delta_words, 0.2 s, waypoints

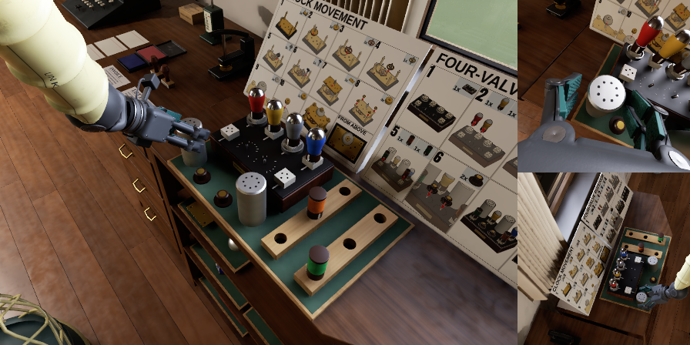R -162 495 588, 46 71 54, 77 0 -64, 80. Camera 596, -1 73 68, 100 1 0

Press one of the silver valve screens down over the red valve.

R right 1 down 9 away 1 tipaway 0
